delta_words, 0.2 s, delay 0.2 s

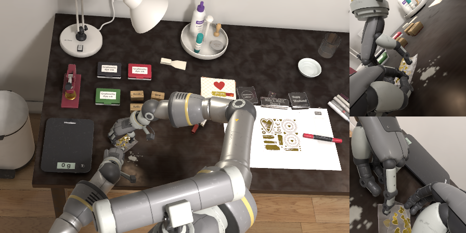R 9 1587 961, 3 100 0, -100 3 -8, 45, tips 13 12 104, 17 69 105, 3 69 105, -11 63 102, -23 65 92. L -4 1602 879, 2 98 19, -9 19 -98, 0, tips 27 -66 79, 24 -92 102, 4 -34 54, -8 -32 50, -18 -32 46. Camera 2360, 10 82 56, 99 -12 0

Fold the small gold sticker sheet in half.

R right 3 up 6 tipright 1 close 1t500501500i500500500m500499500r500500500l500500500 L left 1 down 5 near 1 tipnear 1t500500500i500506502m500500500r500500500l500501501
